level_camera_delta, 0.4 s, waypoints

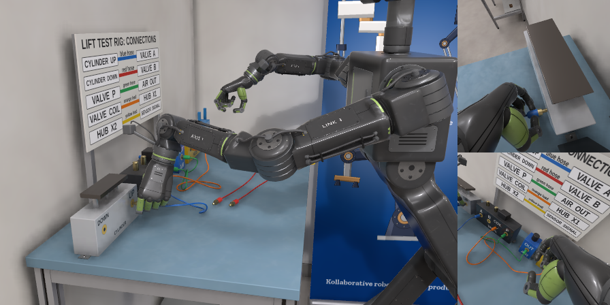R 1 285 1411, -14 97 -21, -99 -14 1, 11, tips 18 29 106, 17 66 108, 6 43 74, -10 40 66, -21 39 60. L -222 446 1001, -31 85 42, 8 -42 90, 2, tips 18 -34 106, 20 -57 108, 6 -46 63, -10 -43 55, -22 -42 51. Base. Camera 487, 0 29 96, 100 0 0

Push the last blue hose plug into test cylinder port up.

R500500500i500500500m500500500l499500499 L494500501500500500498t502487493i501512493m500500499r500500500l500500501 B500500500
